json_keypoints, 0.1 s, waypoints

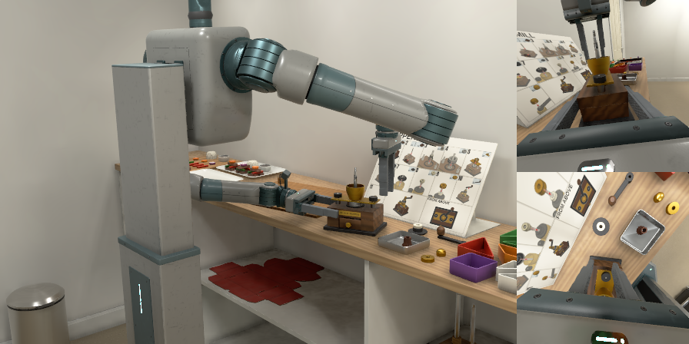R 561 -205 132, 0 0 -100, -93 -38 0, 44. L 492 -79 59, 39 -91 -9, -92 -40 0, 100. Base. Camera -841 -1400 607, 59 78 -22, 79 -61 -3
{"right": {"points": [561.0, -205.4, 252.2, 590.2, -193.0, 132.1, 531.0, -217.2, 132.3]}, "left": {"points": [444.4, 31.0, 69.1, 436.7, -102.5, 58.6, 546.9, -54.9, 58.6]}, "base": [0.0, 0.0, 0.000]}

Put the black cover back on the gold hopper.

{"right": {"points": [607.3, -271.6, 209.4, 637.1, -259.9, 89.4, 577.4, -283.0, 89.3]}, "left": {"points": [444.3, 30.3, 68.6, 442.7, -101.3, 58.2, 543.2, -56.5, 58.7]}, "base": [0.3, 0.0, 0.000]}
